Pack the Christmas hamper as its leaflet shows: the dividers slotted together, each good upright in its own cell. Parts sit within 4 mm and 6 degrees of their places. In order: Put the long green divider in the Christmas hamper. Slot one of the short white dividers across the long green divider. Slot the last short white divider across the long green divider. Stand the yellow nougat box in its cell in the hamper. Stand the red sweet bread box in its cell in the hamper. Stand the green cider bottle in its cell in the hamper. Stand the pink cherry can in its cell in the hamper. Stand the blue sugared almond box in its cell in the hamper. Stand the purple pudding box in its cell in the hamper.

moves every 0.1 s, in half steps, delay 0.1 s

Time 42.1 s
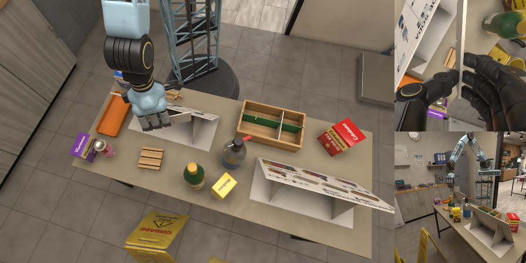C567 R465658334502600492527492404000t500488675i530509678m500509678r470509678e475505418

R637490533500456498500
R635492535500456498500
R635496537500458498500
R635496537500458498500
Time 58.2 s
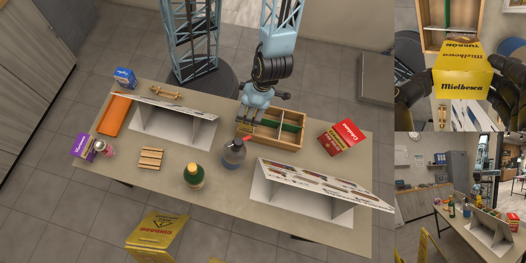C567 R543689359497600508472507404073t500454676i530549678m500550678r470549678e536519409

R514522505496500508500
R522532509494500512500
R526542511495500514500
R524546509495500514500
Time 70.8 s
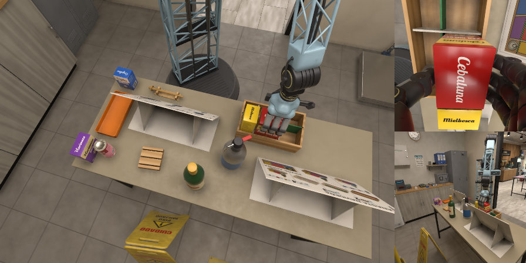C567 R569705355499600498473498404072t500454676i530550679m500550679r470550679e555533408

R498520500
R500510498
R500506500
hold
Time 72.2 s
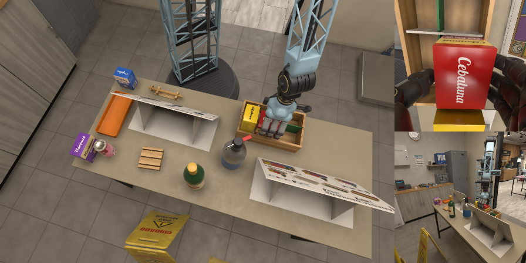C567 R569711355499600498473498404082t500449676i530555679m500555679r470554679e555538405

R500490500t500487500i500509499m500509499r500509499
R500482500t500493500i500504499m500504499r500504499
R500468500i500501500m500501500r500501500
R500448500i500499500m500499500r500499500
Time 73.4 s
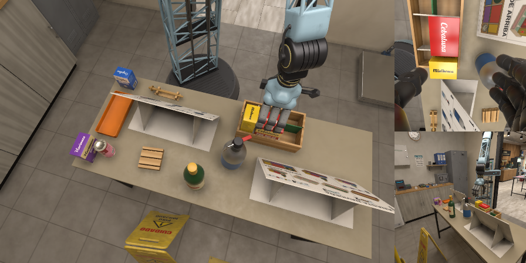C567 R555671345500600498473498404104t500436676i530563678m500563678r470563678e542512418

R393460420
R391476420
R391486420
R391496422502500500500
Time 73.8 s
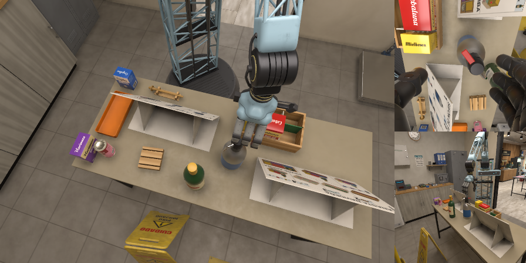C567 R533663329500600499472499404104t500436676i530563678m500563678r470563678e528511412

R391500422
R391500420500502500500
R391498420
R393502422
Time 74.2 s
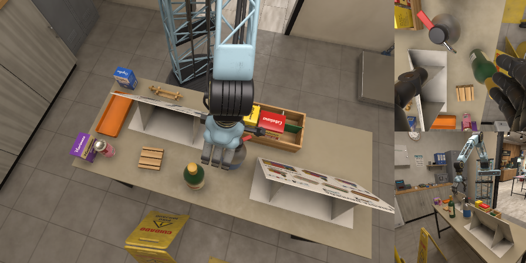C567 R507662310500600500471500404104t500436676i530563678m500563678r470563678e512522401

R399510426500500500500
R424522443
R453530466
R479522485
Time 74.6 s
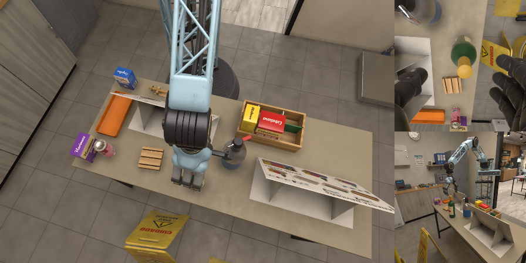C567 R491666298500600501472501404104t500436676i530563678m500563678r470563678e504531394

hold
hold
hold
hold
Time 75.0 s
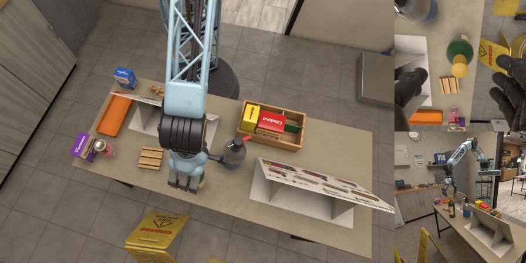C567 R490667297500600500472500404104t500436676i530563678m500563678r470563678e502534392

hold
R502500502
hold
R502500500
hold
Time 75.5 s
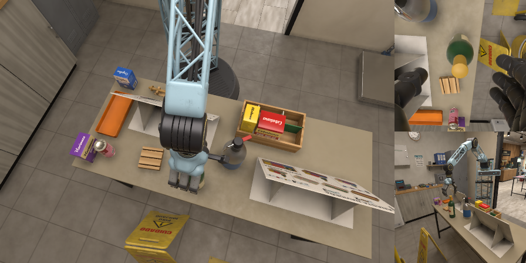C567 R490668297500600500471500404104t500436676i530563678m500563678r470563678e502533393

hold
R498526500500502500500
R496556500
R494586502
R496594500
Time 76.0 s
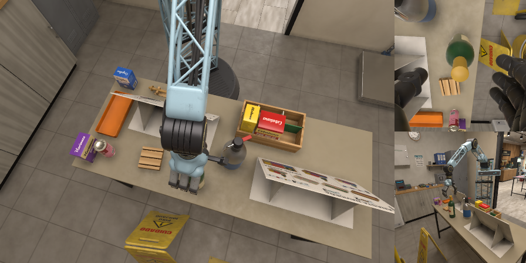C567 R490673297500600500471500404104t500436676i530563678m500563678r470563678e502537391

R500600504
R504596502
R502578502
R500552500
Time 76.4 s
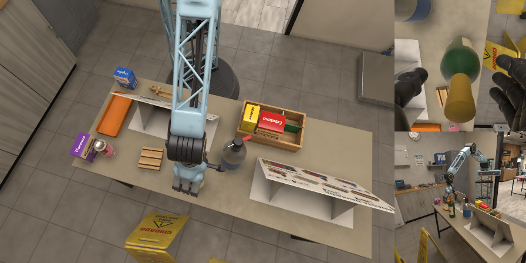C567 R490693298500600501471501404104t500436676i530563678m500563678r470563678e502549385

R498524500
hold
hold
hold
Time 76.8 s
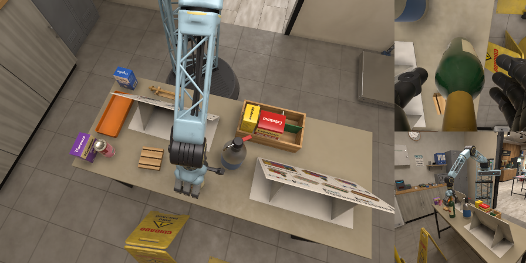C567 R490700297500600500471500404104t500436676i530563678m500563678r470563678e501554383

hold
Rt500512500i500490500m500490500r500489500
Rt500524500i500484500m500484500r500484500
Rt500523500i500484500m500485500r500485500
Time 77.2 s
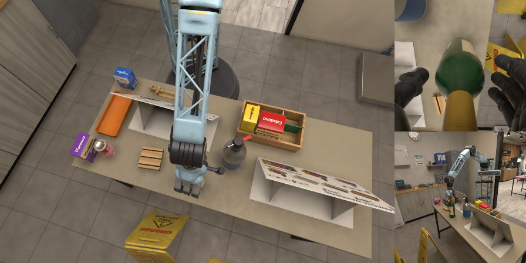C567 R490700298500600500471500404093t500441676i530558678m500558678r470557678e501554384

Rt500527497i500484499m500484499r500484499
R500500500t500529493i500484498m500484498r500484498
Rt500529492i500485498r500485498
Ri500485497m500482498r500485497
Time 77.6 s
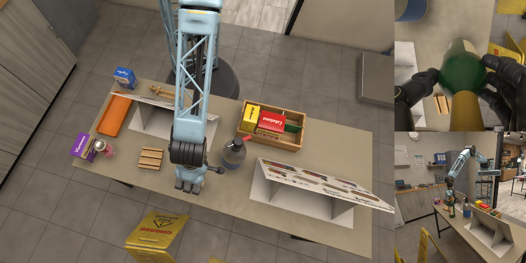C567 R490700298500600500471500404071t500457676i530540677m500551678r470543677e501554384

Ri500485497
Rm500481498
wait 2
R500484498
R500466496
R500436496
R500408498
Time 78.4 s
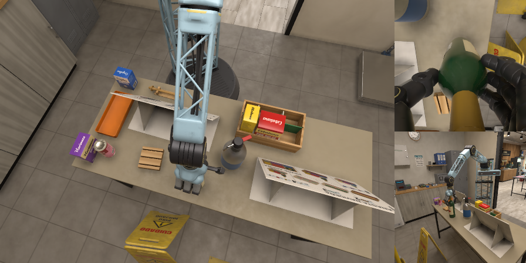C567 R490699298500600500471500404071t500456676i530539677m500551678r470542677e501553384

R500376500
R500362500
R500356500
R500358502
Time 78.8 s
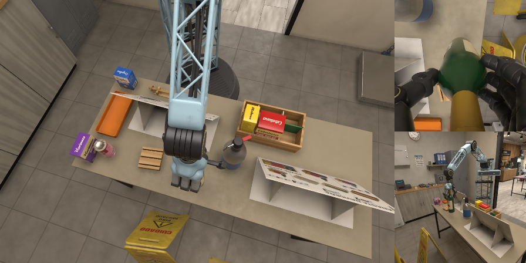C567 R490677297500600500471500404071t500456676i530539677m500551678r470542677e502539390

R504360502
R512360506
R533362515
R553366524
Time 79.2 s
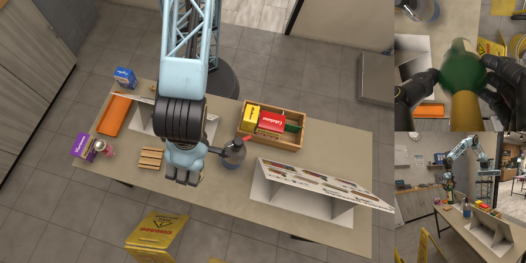C567 R490650298500600500471500404071t500456676i530539677m500551678r470542677e503524399

R575384535504498502500
R594406540
R610434546504500502500
R620452550504500502500
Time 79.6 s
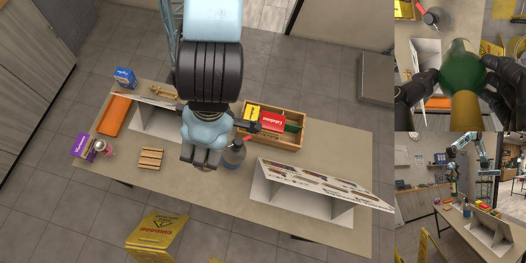C567 R504627304499600501471500404071t500456676i530539677m500551678r470542677e510511409

R622468553
R620478553502498502500
R620486557504498502500
R622490557
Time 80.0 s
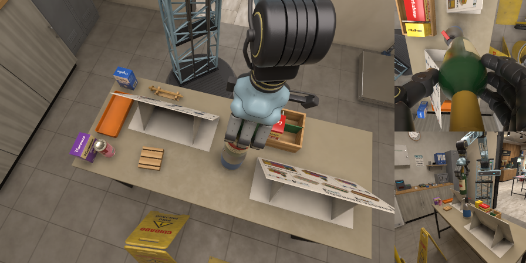C567 R529621315498600502471502404071t500456676i530539677m500551678r470542677e521504418

R624496559504500502500
R622502557
R620508555504498502500
R618514554
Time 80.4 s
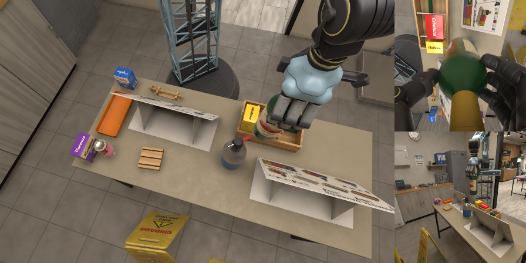C567 R555622327497600505472503404071t500456676i530539677m500551678r470542677e532502425

R614530554504500502500
R610544550502500502500
R602562546502500502500
R590578541502498502500
